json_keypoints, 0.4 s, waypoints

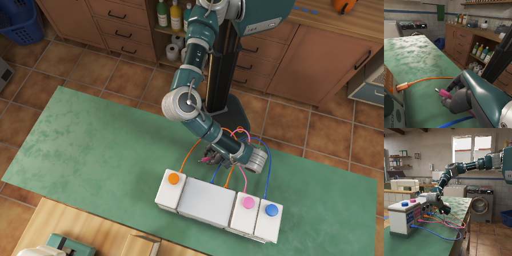R 439 -290 941, 5 -54 -84, -100 -9 0, 4, tips 16 35 124, 15 62 125, 6 45 63, -10 43 56, -22 42 51. Base. Camera 695 -440 1945, -37 12 -92, 31 95 0
{"arm": {"points": [432.9, -225.4, 1042.4, 450.3, -288.9, 941.4, 426.8, -291.1, 941.4], "thumb": [16.1, 34.7, 123.8], "index": [15.3, 61.6, 125.5], "middle": [6.5, 45.0, 62.6], "ring": [-10.0, 43.0, 55.7], "little": [-21.9, 41.8, 51.2]}, "base": [0.0, 0.0, 0.000]}

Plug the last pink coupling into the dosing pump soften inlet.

{"arm": {"points": [423.1, -247.3, 1050.9, 456.1, -297.4, 946.5, 437.8, -305.5, 946.5], "thumb": [18.7, 53.5, 116.9], "index": [17.9, 43.5, 119.2], "middle": [6.4, 44.6, 63.1], "ring": [-10.3, 42.5, 55.8], "little": [-21.2, 41.0, 51.9]}, "base": [0.1, 0.0, 0.000]}
